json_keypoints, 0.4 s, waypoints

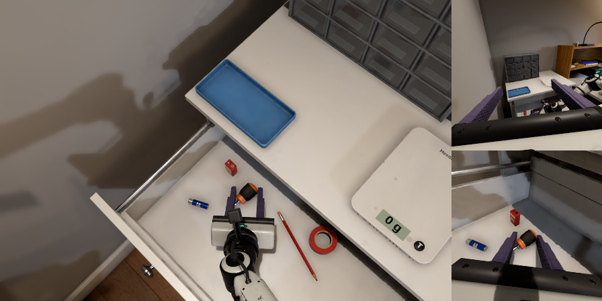R 544 -426 19, 77 -7 -63, -8 -100 0, 51. L 401 -76 529, 46 -87 -17, -87 -48 10, 128. Camera 251 -444 1019, 38 6 -92, -1 -100 -7
{"right": {"points": [451.7, -418.1, 95.2, 547.3, -390.6, 19.2, 541.5, -461.4, 19.5]}, "left": {"points": [345.9, 28.5, 549.6, 336.4, -111.6, 536.2, 465.6, -40.8, 521.9]}}

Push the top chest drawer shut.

{"right": {"points": [451.6, -418.3, 95.0, 548.0, -379.3, 18.9, 540.4, -473.0, 19.3]}, "left": {"points": [345.9, 28.5, 549.7, 336.3, -111.6, 536.2, 465.5, -40.8, 522.0]}}
